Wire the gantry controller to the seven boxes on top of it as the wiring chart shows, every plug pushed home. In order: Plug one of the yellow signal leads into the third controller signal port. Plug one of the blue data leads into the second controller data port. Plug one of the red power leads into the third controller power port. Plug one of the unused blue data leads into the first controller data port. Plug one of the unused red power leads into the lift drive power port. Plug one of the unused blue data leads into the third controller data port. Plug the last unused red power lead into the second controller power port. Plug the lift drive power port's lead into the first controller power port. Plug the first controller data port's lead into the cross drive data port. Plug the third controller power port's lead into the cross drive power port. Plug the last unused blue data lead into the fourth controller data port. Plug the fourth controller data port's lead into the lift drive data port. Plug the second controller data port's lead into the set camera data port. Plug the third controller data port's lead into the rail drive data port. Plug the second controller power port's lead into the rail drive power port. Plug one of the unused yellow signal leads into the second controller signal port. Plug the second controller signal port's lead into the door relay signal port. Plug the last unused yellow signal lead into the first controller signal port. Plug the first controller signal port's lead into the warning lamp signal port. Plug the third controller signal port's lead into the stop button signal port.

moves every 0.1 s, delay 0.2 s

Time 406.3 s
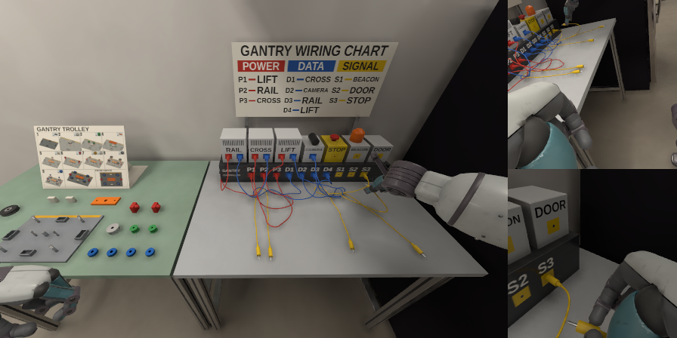C536 R621632388488589544597501524000t525542634i527569637m508556579e660570263 L398616273514597478414500448012t524465633i526419636m509446593e336539170 E500537

R499513530500509498500
R499511524500505499500
R499507520500503499500
R500504517
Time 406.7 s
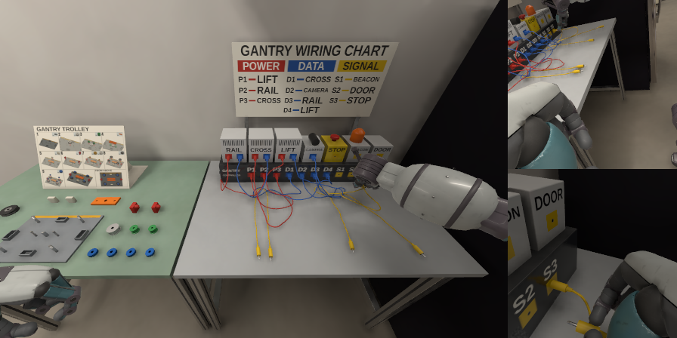C536 R621639401497590544600501506000t525542634i527569637m508556579e651577277 L398617273514597478414500448012t524465633i526419636m509446593e336539170 E500537

R499502512t503517491i503484490
R500500508t503513494i503487493m500500499
Rt502510495i501490494
hold
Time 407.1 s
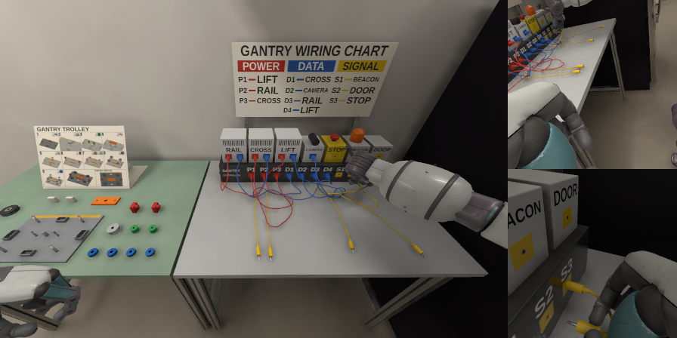C536 R621640407498590544600500504000t525543634i529569637m508556579e647578281 L398617273514597478414500448012t524465633i526419636m509446593e336539170 E500537

hold
hold
hold
R499501504498500500500
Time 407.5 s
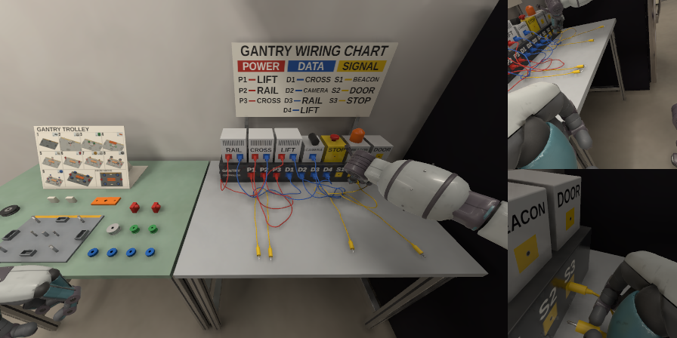C536 R621640408498590544600500504000t525542634i527569637m508556578e647579281 L398617273514597478414500448012t524465633i526419636m509446593e336539170 E500537

R499500509496501500500
R498500511495501500500
R498500510495501500500
R499501508
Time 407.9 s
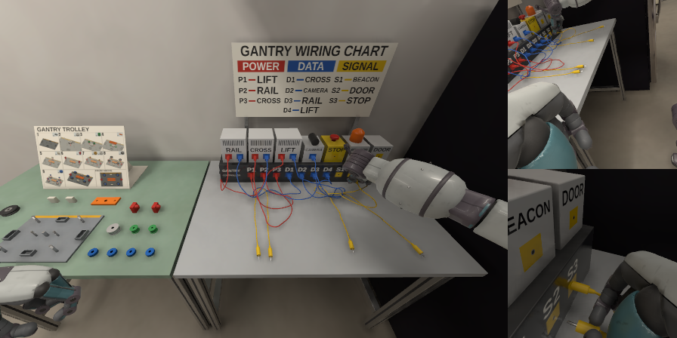C536 R621641409498591542600500504000t525542634i527569637m508556578e645579284 L398616273514597478414500448012t524465633i526419636m509446593e336539170 E500537

R500499507e496497507
R500500507
R499500507
hold
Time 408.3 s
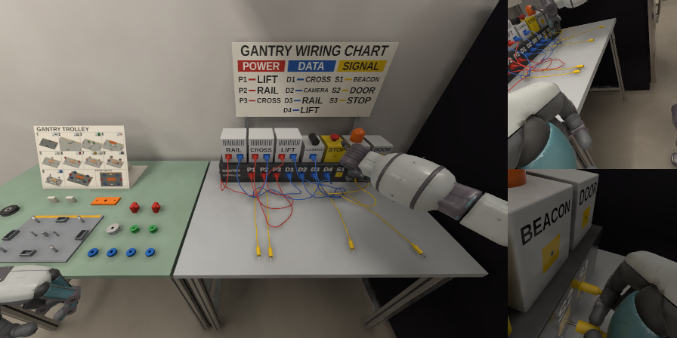C536 R620640413499593538600500503000t525542634i527569637m508556578e642578288 L398616273514597478414500448012t524465633i526419636m509446593e336539170 E500537

R499500502t502512494i502489494m500499501
Rt502514493i503487493
Rt502516492i503485491
Rt501518491i504482489
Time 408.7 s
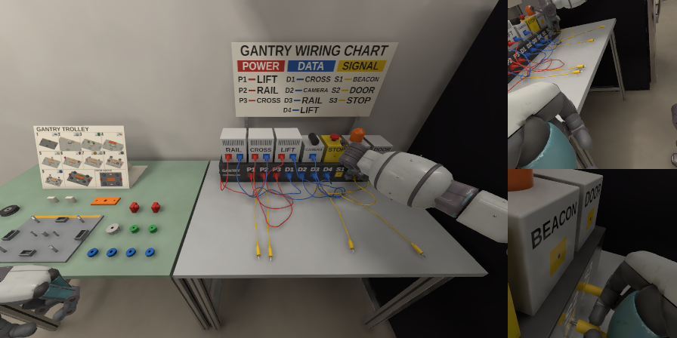C536 R620641414499593538600500503000t526542634i527569637m508556578e641578289 L398616273514597478414500448012t524465633i526419636m509446593e336539170 E500537

R498501504t501519489i502480487
R496501506
R497500506
R497500506
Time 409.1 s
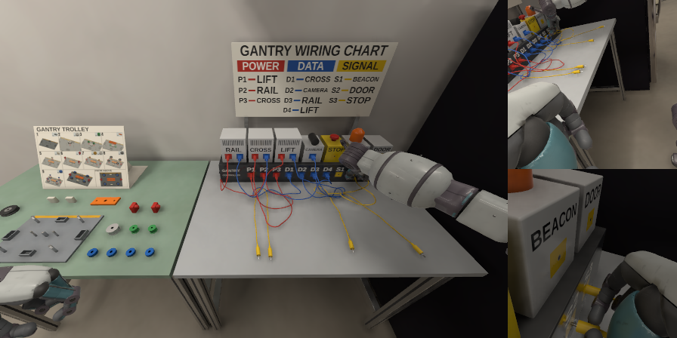C536 R620641415499593538600500503000t524543634i527570637m508555579e640578289 L398616273514597478414500448012t524465633i526419636m509446593e336539170 E500537

R497500508
R497500509
R498500510
R498500509
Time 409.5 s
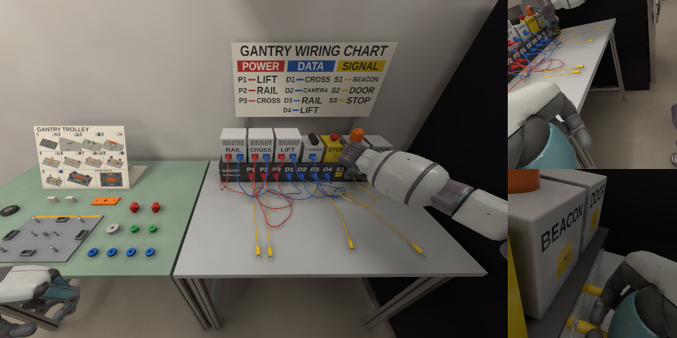C536 R620641417499593538600500502000t524543634i527570637m508555579e639579292 L398616273514597478414500448012t524465633i526419636m509446593e336539170 E500537

R498500510
R498500511
R498499510
hold
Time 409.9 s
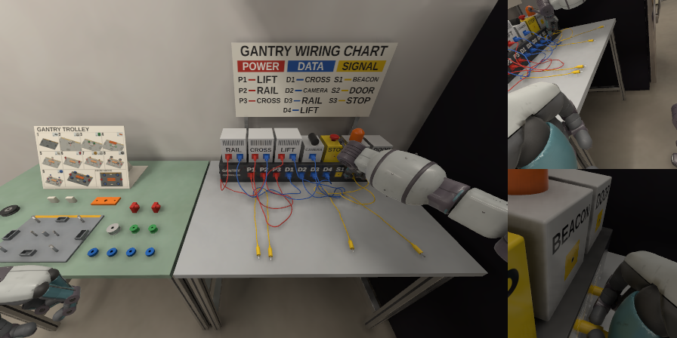C536 R620641419499593537600500502000t521544633i527570637m508555579e638579293 L398616273514597478414501448012t524465633i526419636m509446593e336539170 E500537

hold
R498499507t503509496i502489494
R498499506t501500500i500499500
Rt500499500i500501500
hold
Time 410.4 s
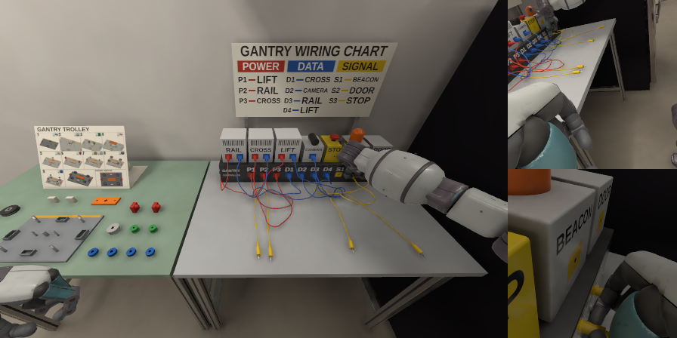C536 R620641419499593538600500502000t520544633i527570638m508555579e638579293 L398616273514597478414501448012t524465633i526419636m509446593e336539170 E500537

Rt500498500i500501499
R498500501t500498500i500501500
Rt500495500i499505500m500500501
Rt502493500i499509498m500499507
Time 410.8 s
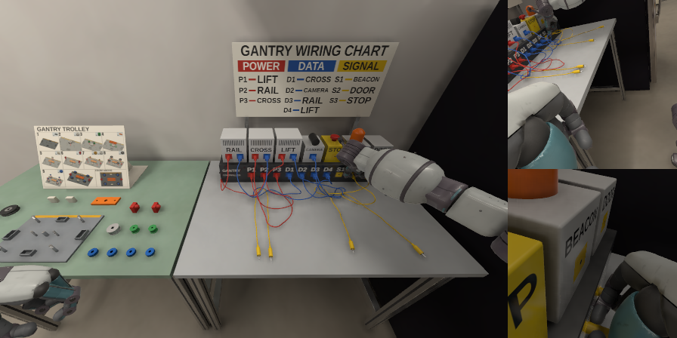C536 R620640420499593538600500503002t521542633i527573637m508555579e637579293 L398616273514597478414501448012t524465633i526419636m509446593e336539170 E500537

Rt502495500i499509497m500498509
Rt503498500m500498509
Rt502501501m500500507
Ri500499500m500501505
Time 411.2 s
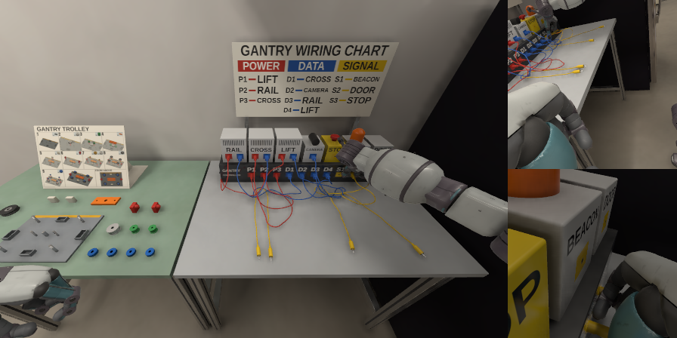C536 R620640420499593538600500503011t522536633i526581635m508554586e637579293 L398616273514597478414500448012t524465633i526419636m509446593e336539170 E500537

R501500500t500501500i500497501
Rm500501502
Rm500500501
Ri500499500
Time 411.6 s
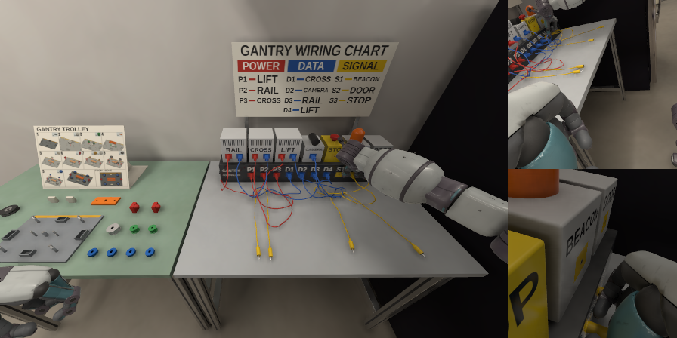C536 R620640420499593538600500503009t524538633i526580636m508554592e637579293 L398616273514597478414500448012t524465633i526419636m509446593e336539170 E500537

Ri500499500
hold
R500498499
R500495497
R500491491
R501488483
R503488473500499500500t500498500i500501500
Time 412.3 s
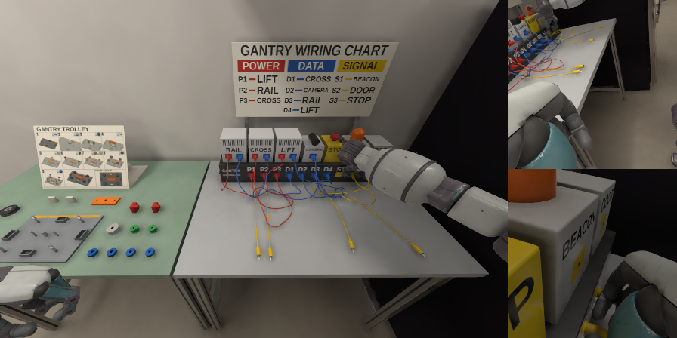C536 R620639419499593538600500503009t524538633i526579636m508554593e638579292 L398616273514597478414500448012t524465633i526419636m509446593e336539170 E500537

R502490464500496500500e526490471
R504490459500489500500i500502500e534485460
R507484459501478501500e541479446
R509481464502471502500e542474438
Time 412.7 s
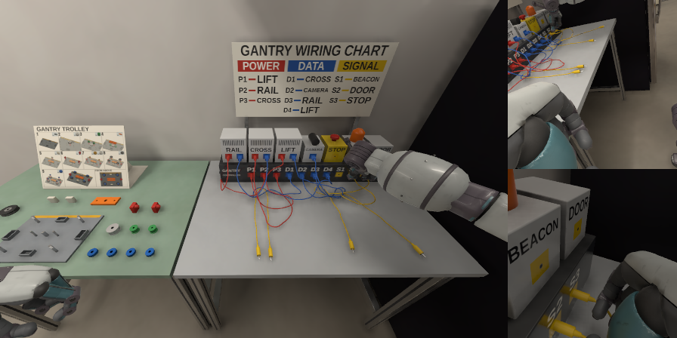C536 R621635406498592538600499507011t524536633i526580636m508554593e646576284 L398616273514597478414501448012t524465633i526419636m509446593e336539170 E500537

R510479471503468502500e536470440
R509484476502467502500
R510487478502466503500
R510489480502466503500
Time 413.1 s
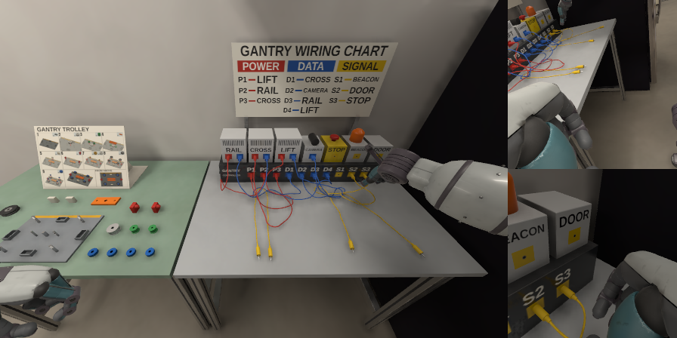C536 R624626392480591536586499551012t524536633i526581636m508554593e664564256 L398616273514597478414501448012t524465633i526419636m509446593e336539170 E500537

R509489481502466504500
R508491483502469504500
R508494486502473503500
R507496489501476503500
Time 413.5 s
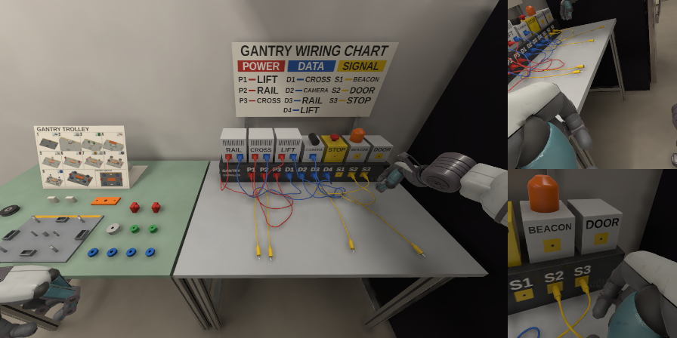C536 R626623384464590525557500582012t524536633i526581636m508554593e670557243 L398616273514597478414501448012t524465633i526419636m509446593e336539170 E500537

R507497491501477503500
R506498491501477503500
R506498490501477503500
R506498490500476503500
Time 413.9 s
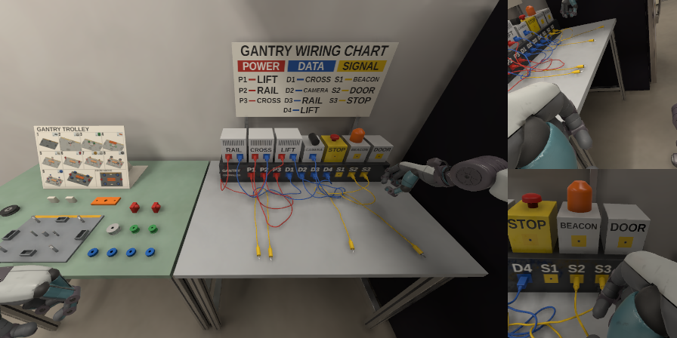C536 R628621378455589512525500597012t524536633i526581636m508554593e671553236 L398616273514597478414501448012t524465633i526419636m509446593e336539170 E500537

R505499490500474503500
R504500490500472503500
R505501489499469503500e493512524
R506502487499467503500e491513531
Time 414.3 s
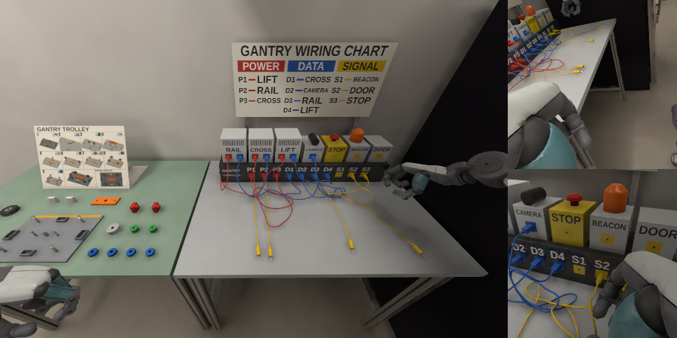C536 R630620372451587493485500599012t524536633i526581636m508554593e670556239 L398616273514597478414501448012t524465633i526419636m509446593e336539170 E500537

R505503486498467504500
R504507485497467503500
R504508485497467502500
R503510485497466502500
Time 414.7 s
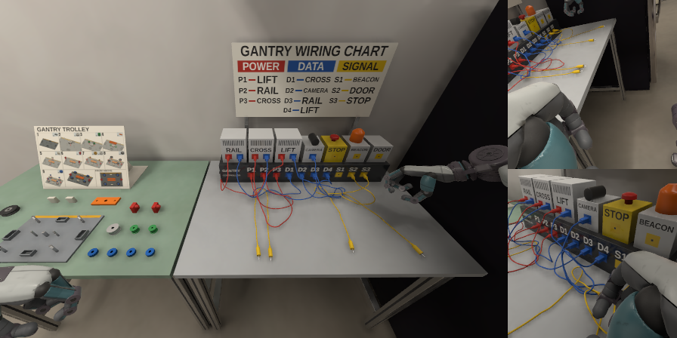C536 R633622365457585470442500581012t524536633i526581636m508554593e666562252 L398617273514597478414500448012t524465633i526419636m509446593e336539170 E500537

R502512485497466502500
R502514485496466501500e478511542
R502515484496466501500e478508540
R502517483496466500500e479508535
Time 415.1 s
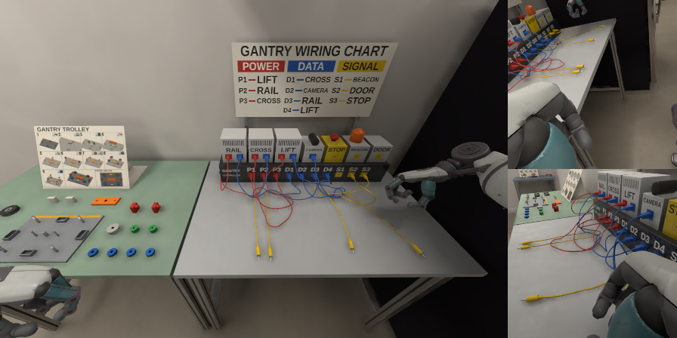C536 R634626358471583453414499551012t524536633i526581636m508554593e661567263 L398617273514597478414500448012t524465633i526419636m509446593e336539170 E500537

R501519481496466500500e480509529
R501521481496467500500e483509523
R502523481497470499500e488505517
R502524484498475499500e492500512
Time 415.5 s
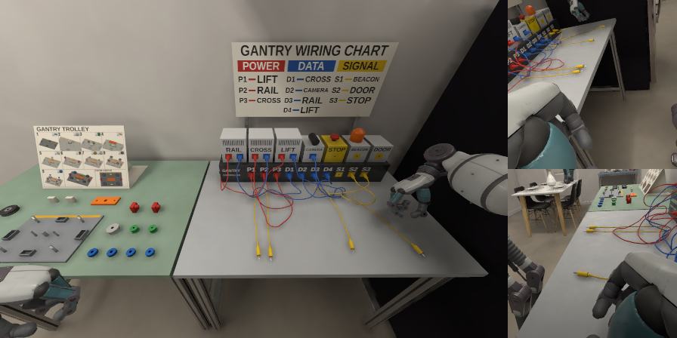C536 R637634349499581441400499500012t524536633i526581636m508554593e651571278 L398616273514597478414500448012t524465633i526419636m509446593e336539170 E500537

R502517489499483499500e495497508
R501511494499490500500e497499505
R500505498
hold
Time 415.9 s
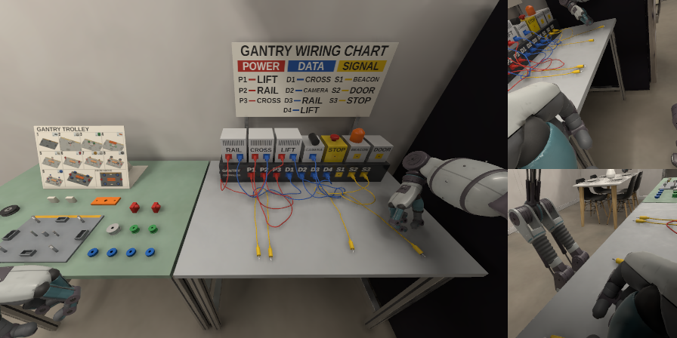C536 R638642344516580442403500474012t524536633i526581636m508554593e649571281 L398616273514597478414500448012t524465633i526419636m509446593e336539170 E500537

hold
hold
hold
hold
hold
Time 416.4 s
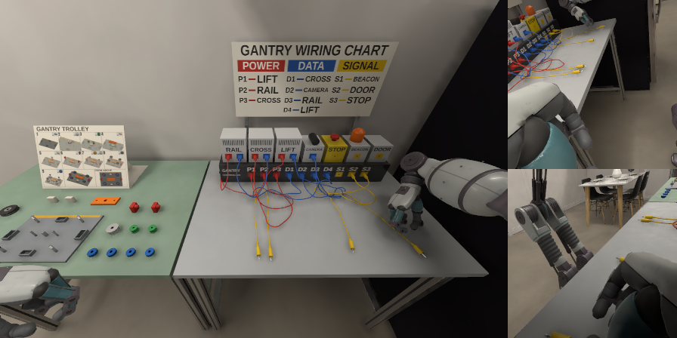C536 R638642344516580442404500473012t524536633i526581636m508554593e649571281 L398616272514597478414500448012t524465633i526419636m509446593e336539170 E500537

R499501500
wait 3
R502501495500501500500
R505502489500502499500
R508503480500503499500
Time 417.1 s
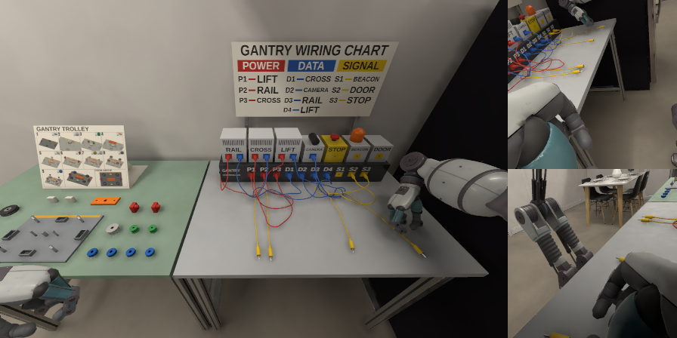C536 R638642344516580442404500473012t524536633i526581636m508554593e649571281 L398616272514597478414500448012t524465633i526419636m509446593e336539170 E500537

R510505475500504500500
R509511477501505501500
R506517483
R503520491500502500500
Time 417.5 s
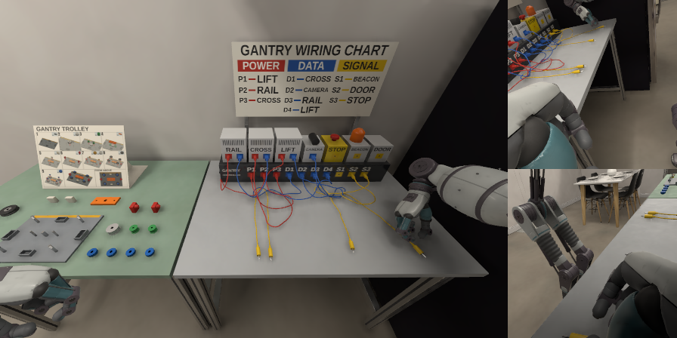C536 R642645334513580441402501479012t524536633i526581636m508554593e656571272 L398616273514597478414501448012t524465633i526419636m509446593e336539170 E500537

R502519497
R501513500
R501508501
hold
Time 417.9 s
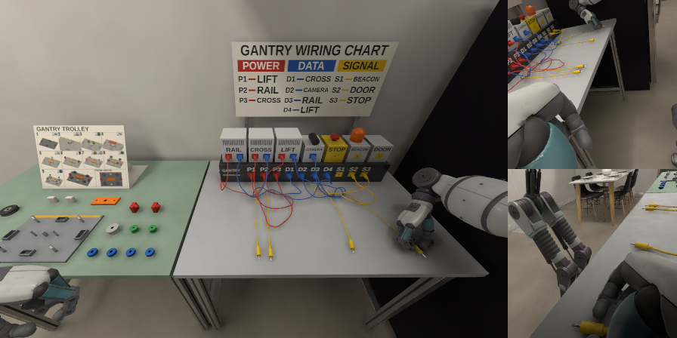C536 R643652332512580441402501480012t524536633i526581636m508554593e656573270 L398616272514597478414500448012t524465633i526419636m509446593e336539169 E500537

hold
hold
Rt499499501
Rt499501501i500499500
Rt499504500i500495500
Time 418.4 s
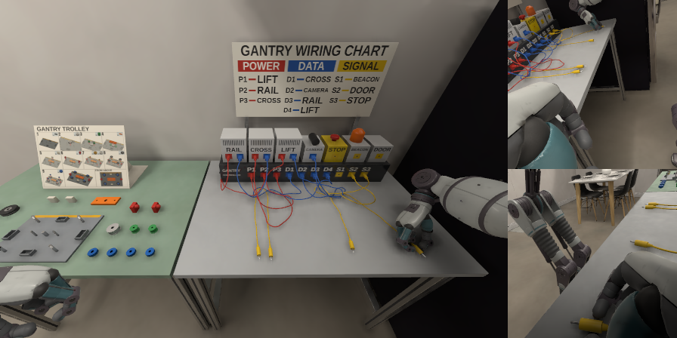C536 R643652332512580441402501480011t525536633i526581635m508554593e655573271 L398616273514597478414501448012t524465633i526419636m509446593e336539170 E500537

R500502500
Rt499504500i500495500
Ri500496501
Ri501496501
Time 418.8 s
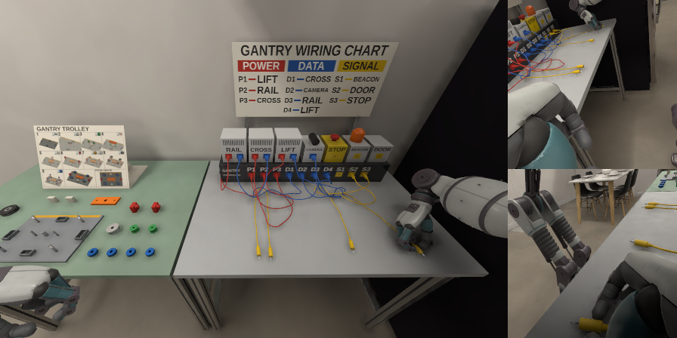C536 R643652332512580441402501480007t525538633i526577635m508554593e655573271 L398616273514597478414501448012t524465633i526419636m509446593e336539170 E500537

Rt499502500i501495500
Rt499503500i501495500
Rt499503501i500495500
R500501500t499502499i500497498
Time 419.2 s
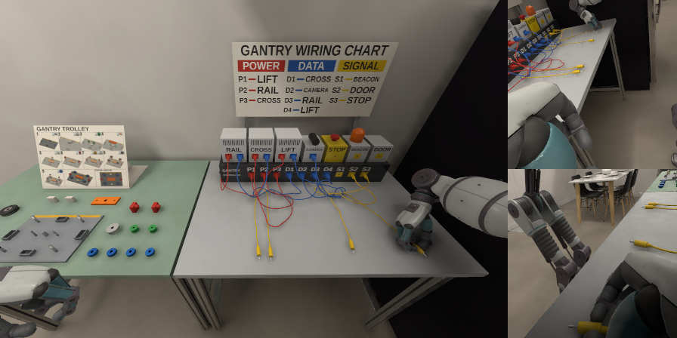C536 R643652332512580441402501480002t525541633i527572636m508554593e655573271 L398616273514597478414501448012t524465633i526419636m509446593e336539170 E500537

Rt500509496i501491494m500500497
Rt501515492i503486490m500499496
Rt501517492i503485491
Rt501518492i503484492m500500496
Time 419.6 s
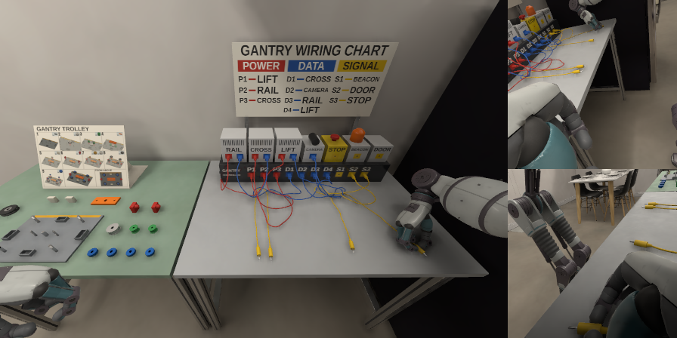C536 R643652332512580441402501480000t525542632i527570635m508554591e655573271 L398616272514597478414501448012t524465633i526419636m509446593e336539170 E500537

Rm500500496
Ri501483490m500500496
R500500500m500500496
R501497500
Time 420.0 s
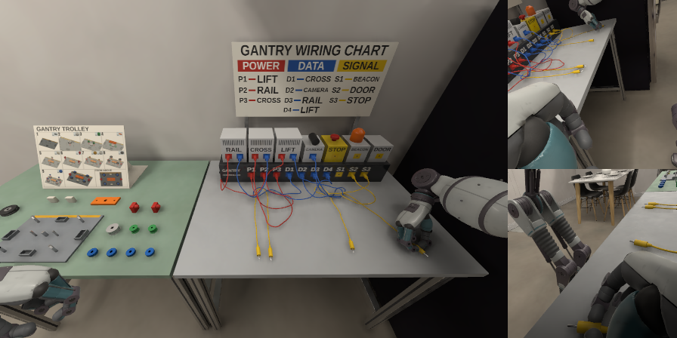C536 R643652332512580441402501480000t525543633i529570635m508554587e655573271 L398616273514597478414501448012t524465633i526419636m509446593e336539170 E500537

R501493500m500500496
R500489500t502514493i502487492m500500496
R499486500t501510495i501490495
R496486501500503500500t501507496i501493496m500501497
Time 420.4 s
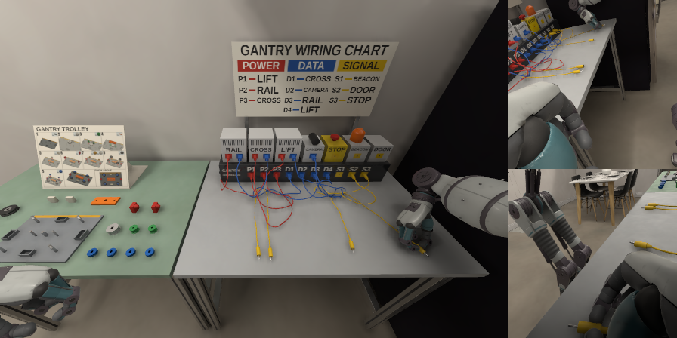C536 R643650332512580441402501480000t525543633i528570635m509554582e656572270 L398616272514597478414500448012t524465633i526419636m509446593e336539170 E500537

R491485504500509500500m500502498
R483481508499517501500
R477475511500524501500t501509496i501492496
R476477513500529501500t501511495i501490495m500500501
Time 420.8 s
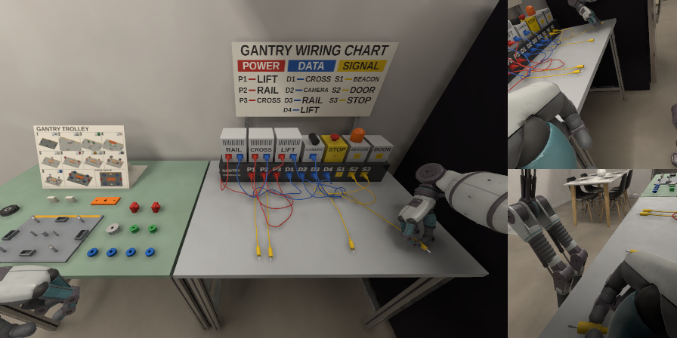C536 R641645333509580441401501486000t525542633i528570635m509555578e657571269 L398616272514597478414501448012t524465633i526419636m509446593e336539170 E500537

R478481513500530501500t501513494i501489494e513487476
R481486513500530501500t502515493i502487493
R484487513501529501500t502516492i503485492
R487491510501524501500t502518491i503484491
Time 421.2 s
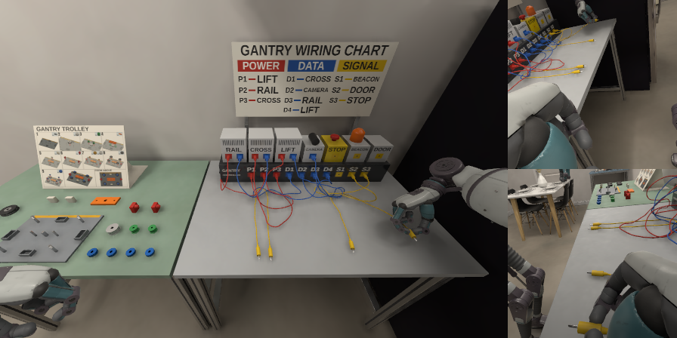C536 R629635339484580442404501528000t525543633i527569635m508556579e663566259 L398616273514597478414501448012t524465633i526419636m509446593e336539170 E500537

R491493507501517501500
R495497504501509501500t503519490i503482490
Rt502519490
R500501501500501500500t502517491i501483490
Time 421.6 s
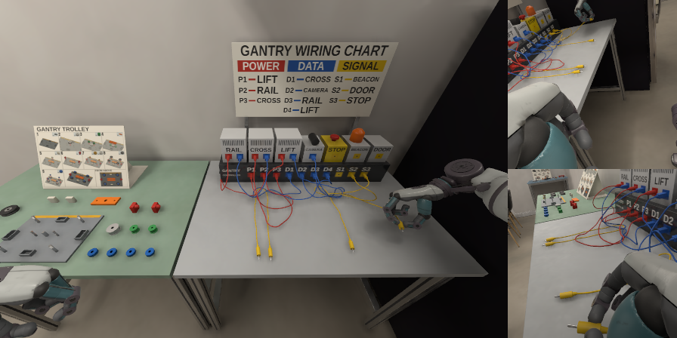C536 R623632343467580449416500555000t525543633i530570636m508556579e666563252 L398616273514597478414501448012t524465633i526419636m509446593e336539170 E500537

Rt502513494i503487493m500501499
R500500500t501509495i501491495m500501498
Rt501509496m500500499
hold
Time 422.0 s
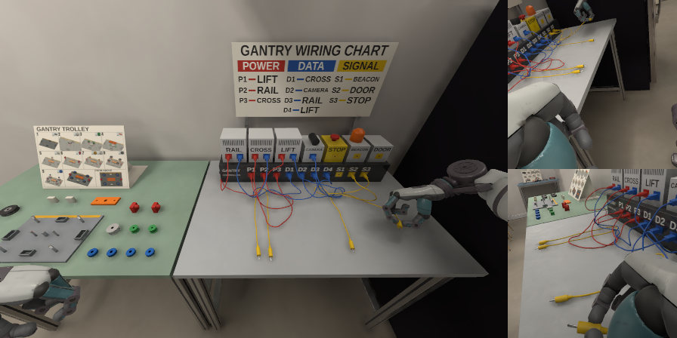C536 R623632344466580450417500556000t525543633i530569636m508556578e666563251 L398616273514597478414500448012t524465633i526419636m509446593e336539170 E500537

Ri502492496
hold
R500499500
R500495499
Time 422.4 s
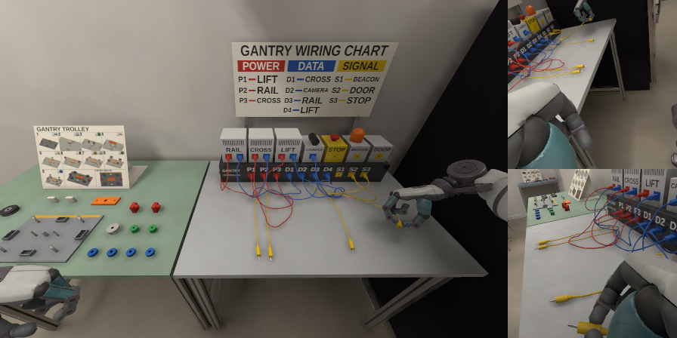C536 R623632344466580450417500556000t525543633i527569636m508556578e666563251 L398616273514597478414500448012t524465633i526419636m509446593e336539170 E500537

R499490499
R499486500
R499487501500502500500
R502493502500507500500
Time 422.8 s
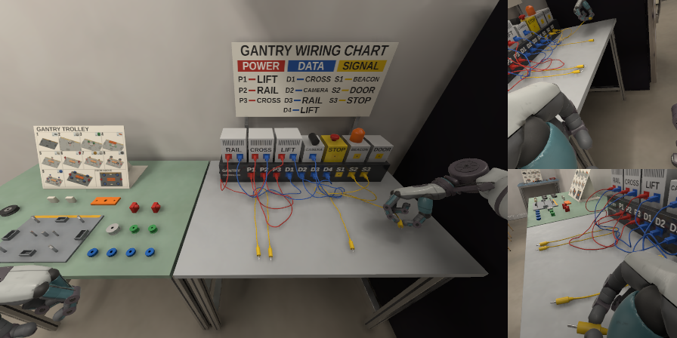C536 R623629343466580450417500556000t525543633i528569636m508556578e667562250 L398616273514597478414500448012t524465633i526419636m509446593e336539170 E500537

R505497505500513500500
R508498510500521500500t502510495i501491495m500500501
R510497514501527500500t502512494i501489494
R511496516502529500500t502514493i502487493
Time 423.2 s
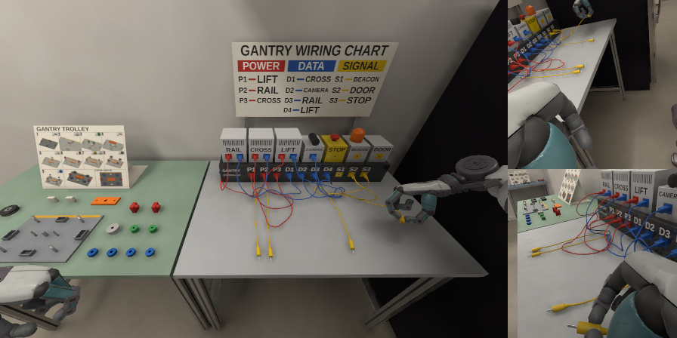C536 R624626345460580455425501566000t525543633i528569636m508556578e669560245 L398616273514597478414501448012t524465633i526419636m509446593e336539170 E500537

R512496517502530499500t503516492i503486492
R512494518501531499500t503518491i503484491
R512494519501531499500t502519490i501482489
R512494518502531498500t503519489i498482487
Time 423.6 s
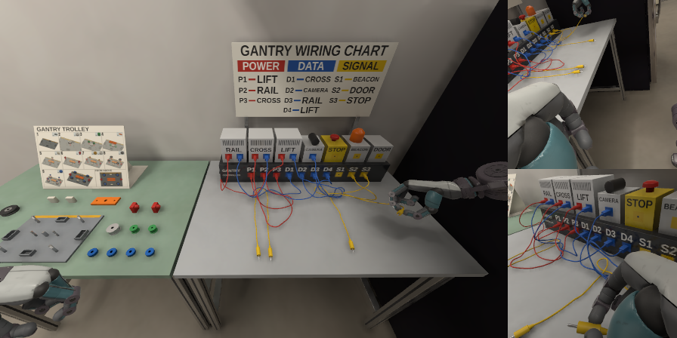C536 R628624353446580475459501591000t526543634i533569637m508556579e672554234 L398616273514597478414501448012t524465633i526419636m509446593e336539170 E500537

R511494517502530498500i501482488
R510495516501528498500
R509496516501526498500
R507496515501523498500
